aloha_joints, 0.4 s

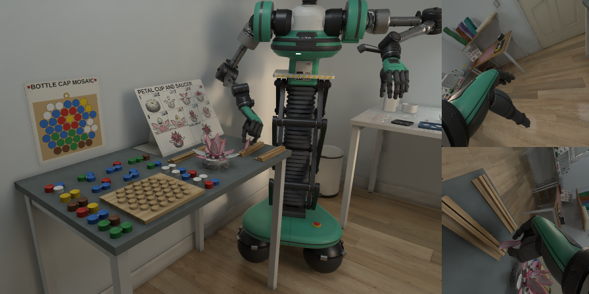R joints -5 35 -18 109 40 -52 -56, 414 -201 64, 35 -23 -91, 37 93 -10, 10, tips 15 29 125, 15 65 126, 7 44 74, -10 40 66, -21 39 59. L joints 12 93 -28 136 36 -52 69, 415 292 277, 14 1 -99, -99 -4 -14, 96, tips 15 12 123, 21 -106 124, 4 -106 125, -13 -107 122, -28 -104 102. Torso joints 359. Base. Camera 1694 -22 476, -92 -21 -32, -23 97 1
[0.214, 1.617, -0.481, 2.379, 0.634, -0.904, 1.204, 1.00, 0.015, 0.012, 0.123, 0.021, -0.106, 0.124, 0.004, -0.106, 0.125, -0.013, -0.107, 0.122, -0.028, -0.104, 0.102, -0.095, 0.608, -0.305, 1.899, 0.690, -0.902, -0.983, 0.11, 0.015, 0.029, 0.125, 0.015, 0.065, 0.126, 0.007, 0.044, 0.074, -0.010, 0.040, 0.066, -0.021, 0.039, 0.059, 0.359, 0.000, 0.000, 0.000]

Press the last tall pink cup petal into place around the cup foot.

[0.214, 1.617, -0.481, 2.379, 0.634, -0.904, 1.203, 1.00, 0.015, 0.012, 0.123, 0.021, -0.106, 0.124, 0.004, -0.106, 0.125, -0.013, -0.107, 0.122, -0.028, -0.104, 0.102, -0.095, 0.607, -0.305, 1.899, 0.689, -0.903, -0.982, 0.00, 0.015, 0.038, 0.125, 0.016, 0.056, 0.126, 0.007, 0.044, 0.074, -0.010, 0.040, 0.066, -0.021, 0.039, 0.059, 0.359, 0.000, 0.000, 0.000]
